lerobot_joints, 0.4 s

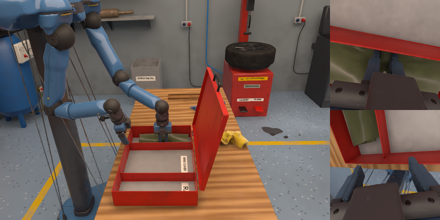R joints 14 -27 129 24 -98 -8, 291 -177 133, 14 37 -92, 0 -93 -38, 90. L joints -39 28 51 0 -80 -51, 475 -106 29, 0 0 -100, -100 0 0, 22. Torso joints 832. Base. Camera 548 -1280 834, -4 89 -45, 100 3 -4
{"right_j1.pos": 13.8, "right_j2.pos": -27.0, "right_j3.pos": 129.3, "right_j4.pos": 23.7, "right_j5.pos": -98.5, "right_j6.pos": -8.0, "right_grip.pos": 95, "left_j1.pos": -39.1, "left_j2.pos": 28.4, "left_j3.pos": 51.3, "left_j4.pos": 0.0, "left_j5.pos": -79.8, "left_j6.pos": -51.0, "left_grip.pos": 23, "t1.pos": 832.0, "forward.pos": 0.0, "left.pos": 0.0, "turn_left.pos": 0.0}

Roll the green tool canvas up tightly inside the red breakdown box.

{"right_j1.pos": 14.0, "right_j2.pos": -27.1, "right_j3.pos": 129.5, "right_j4.pos": 23.7, "right_j5.pos": -98.6, "right_j6.pos": -8.1, "right_grip.pos": 95, "left_j1.pos": -39.1, "left_j2.pos": 28.2, "left_j3.pos": 51.5, "left_j4.pos": 0.0, "left_j5.pos": -80.1, "left_j6.pos": -51.0, "left_grip.pos": 27, "t1.pos": 831.7, "forward.pos": 0.1, "left.pos": 0.0, "turn_left.pos": 0.0}
